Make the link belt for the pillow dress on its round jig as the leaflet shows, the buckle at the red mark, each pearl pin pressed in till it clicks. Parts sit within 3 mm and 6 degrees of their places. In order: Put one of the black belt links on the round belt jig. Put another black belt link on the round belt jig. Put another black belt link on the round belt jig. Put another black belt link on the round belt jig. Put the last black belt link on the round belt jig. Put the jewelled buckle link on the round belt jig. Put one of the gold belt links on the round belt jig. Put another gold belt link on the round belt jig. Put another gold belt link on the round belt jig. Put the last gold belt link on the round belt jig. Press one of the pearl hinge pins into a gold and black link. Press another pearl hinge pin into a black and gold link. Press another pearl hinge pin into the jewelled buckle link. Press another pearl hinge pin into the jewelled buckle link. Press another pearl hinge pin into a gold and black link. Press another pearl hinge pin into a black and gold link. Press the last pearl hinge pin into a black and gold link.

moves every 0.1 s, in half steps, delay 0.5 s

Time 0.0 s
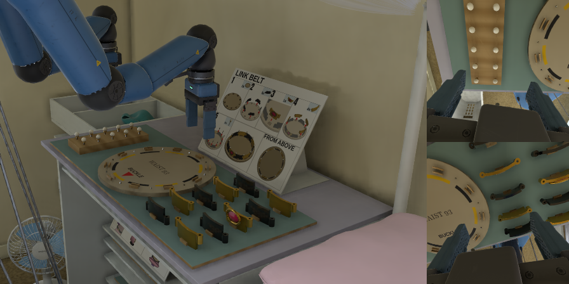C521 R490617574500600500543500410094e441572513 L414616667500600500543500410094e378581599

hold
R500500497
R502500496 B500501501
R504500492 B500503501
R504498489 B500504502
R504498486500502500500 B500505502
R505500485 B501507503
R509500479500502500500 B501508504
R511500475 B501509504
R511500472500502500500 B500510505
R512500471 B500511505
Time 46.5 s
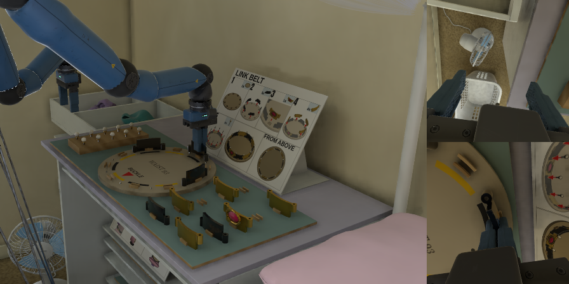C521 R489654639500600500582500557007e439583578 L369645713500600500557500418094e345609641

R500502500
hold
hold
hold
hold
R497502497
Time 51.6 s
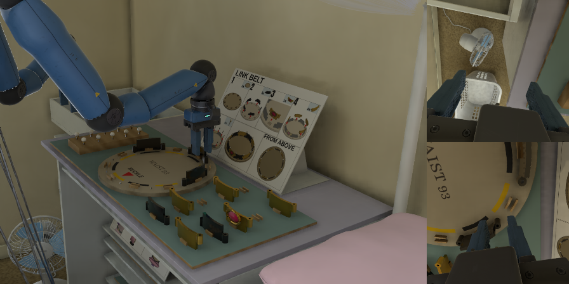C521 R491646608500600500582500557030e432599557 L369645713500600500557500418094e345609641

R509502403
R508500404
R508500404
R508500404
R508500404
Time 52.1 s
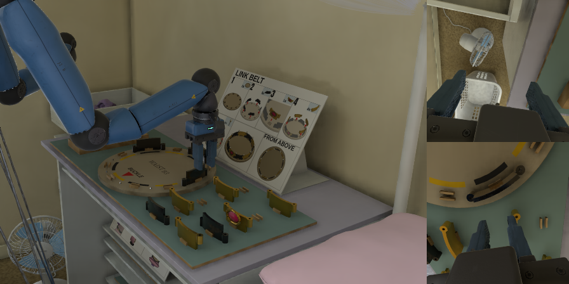C521 R494646581500600500582500557030e427606543 L369645713500600500557500418094e345609641

R509500406
R508502407
R508504417
R507508428
R505514444
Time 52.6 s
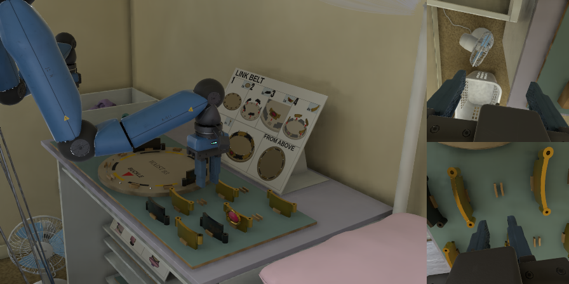C521 R496646555500600501582500557030e422609533 L369645713500600500557500418094e345609641

R503516458
R504512471
R503512482
R502522493
R499534498
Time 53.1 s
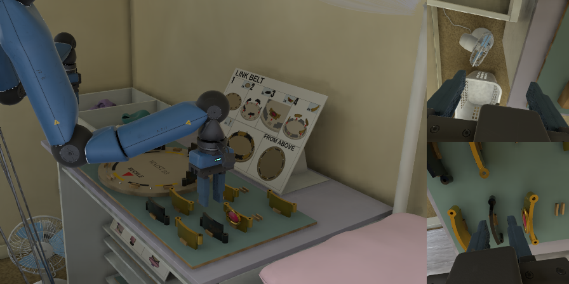C521 R498647532500600500582500557030e421610527 L369645713500600500557500418094e345609641

R498536501
R501532502
R500524500
R498518501
R500508500
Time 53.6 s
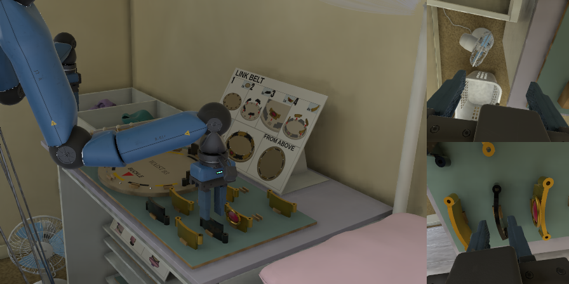C521 R499653526500600500582500557030e420610525 L369645713500600500557500418094e345609641

R500502500
R500500500500502500470
hold
hold
hold
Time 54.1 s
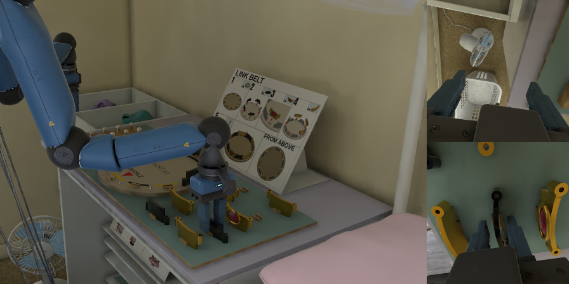C521 R499660526500600500582500557030e419611525 L369645713500600500557500418094e345609641

hold
hold
hold
hold
R499490498
